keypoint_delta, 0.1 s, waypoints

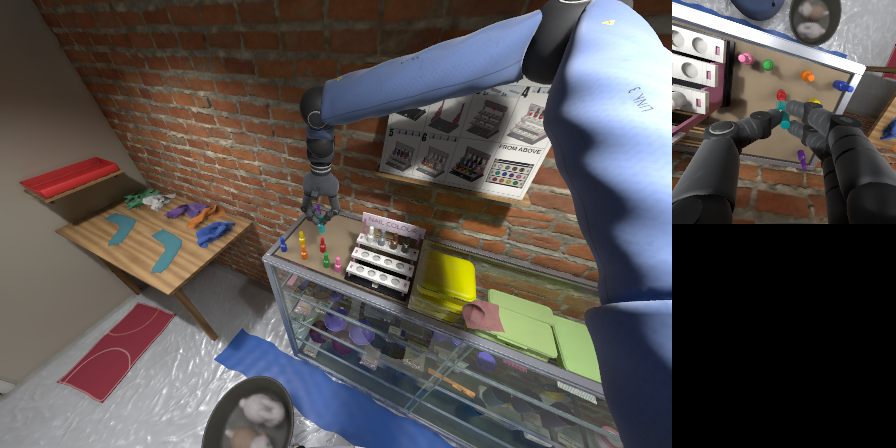R -54 483 600, -5 100 2, -97 -5 23, 4, tips 0 -14 176, 15 11 177, -15 15 178. Base. Head 0 40. Camera 1768, 0 65 76, 100 0 0

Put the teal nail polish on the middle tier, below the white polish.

R553496466497500499506501499t500504498i500500500m500494498 B500500500 E501500
